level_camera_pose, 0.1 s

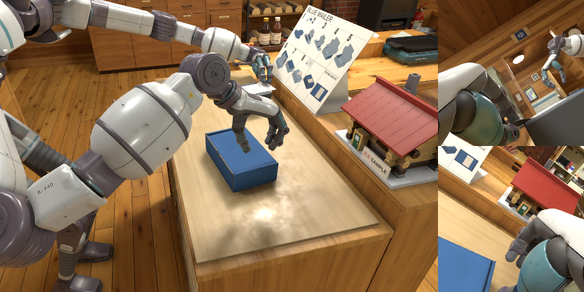R 96 450 657, 10 99 3, 96 -10 25, 41, tips 21 27 153, 30 89 154, 6 89 155. L 183 518 1204, 13 52 -84, -9 86 51, 0, tips 21 -51 152, 30 -71 154, 6 -70 154. Base. Camera 1388, 0 57 82, 100 1 0
R524612414510599503596490525041t500500500i500500500m500500500 L546630551513552416491586551000t500500500i500500500m500500500 B500500500

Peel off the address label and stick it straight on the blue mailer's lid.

R524612414510599503596490525042i500500501 L546628551514552416492585551000t501494498i500505499m500502499
